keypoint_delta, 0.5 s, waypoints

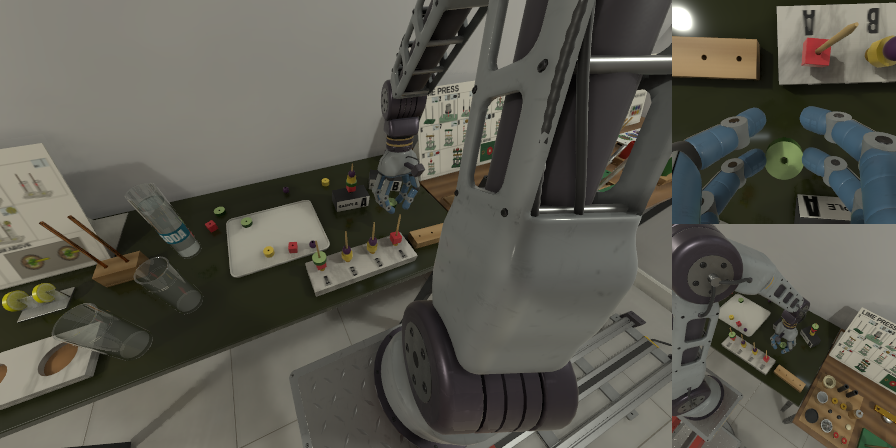R 161 420 448, 9 97 -22, -93 0 -36, 25, tips 18 -21 147, 18 20 147, -18 22 147, -18 -22 147. Base. Head -21 48. Camera 519, 0 75 66, 100 0 0

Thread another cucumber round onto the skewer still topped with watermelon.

R489442432496500498504499502t500500499i500500500m500494498r500506499 B500500500
